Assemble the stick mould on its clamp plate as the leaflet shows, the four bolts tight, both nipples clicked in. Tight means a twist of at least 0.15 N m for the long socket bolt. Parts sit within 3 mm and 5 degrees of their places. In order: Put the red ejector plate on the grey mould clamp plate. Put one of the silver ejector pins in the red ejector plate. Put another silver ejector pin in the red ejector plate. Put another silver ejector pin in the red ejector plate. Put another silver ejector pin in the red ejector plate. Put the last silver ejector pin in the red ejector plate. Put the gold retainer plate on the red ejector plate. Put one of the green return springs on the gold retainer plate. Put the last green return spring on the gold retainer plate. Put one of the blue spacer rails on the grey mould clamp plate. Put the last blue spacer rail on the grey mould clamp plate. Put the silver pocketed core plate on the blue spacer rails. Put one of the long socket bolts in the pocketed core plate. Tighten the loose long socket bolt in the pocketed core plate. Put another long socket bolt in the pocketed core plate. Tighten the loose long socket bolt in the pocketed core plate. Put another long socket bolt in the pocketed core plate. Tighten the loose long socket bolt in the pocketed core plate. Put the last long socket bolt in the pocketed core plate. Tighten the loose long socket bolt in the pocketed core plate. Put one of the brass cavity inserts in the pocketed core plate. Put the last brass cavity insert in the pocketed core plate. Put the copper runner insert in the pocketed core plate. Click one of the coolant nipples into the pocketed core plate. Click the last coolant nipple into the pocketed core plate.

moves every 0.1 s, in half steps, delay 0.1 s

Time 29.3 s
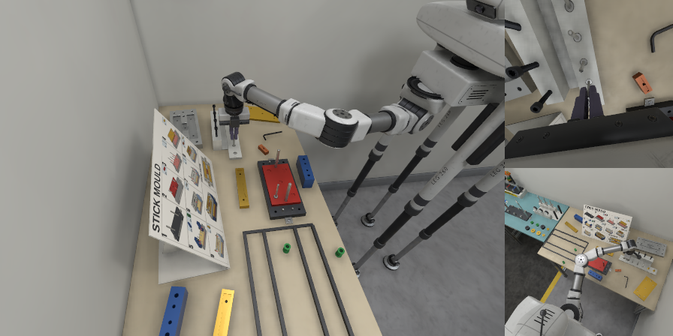C548 R492664436499600500599501515004e565605382

R499456502
R501432502
R504428501
R502452499
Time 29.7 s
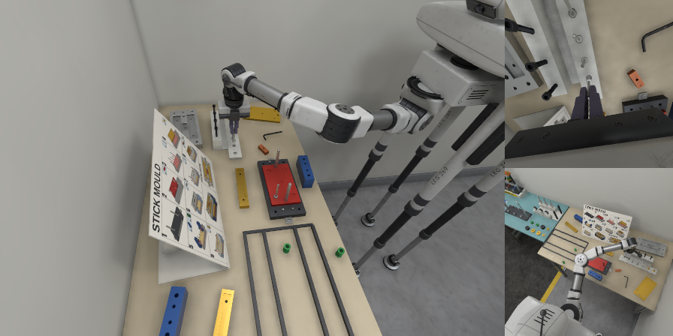C548 R492653436499600500599501515004e566600383

hold
R500500500
hold
hold
R509498490499502502500
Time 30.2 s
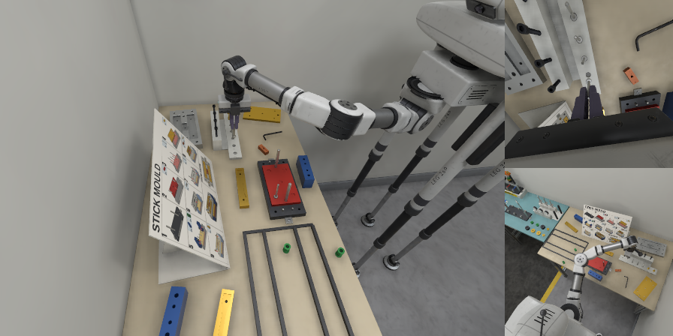C548 R492651436499600500599501515004e566599384

R519496476500504500500
R539492453500508500500
R559490433500512500500
R577490413500516500500
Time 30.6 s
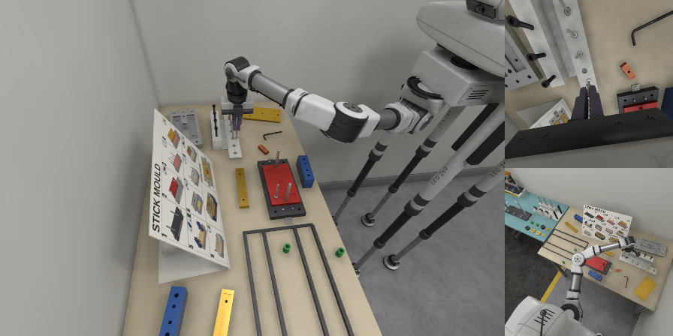C548 R498650430499600499599501512004e573597374

R586488403501518498500
R586490401501518496500
R581492406501518498500
R571500418501516498500
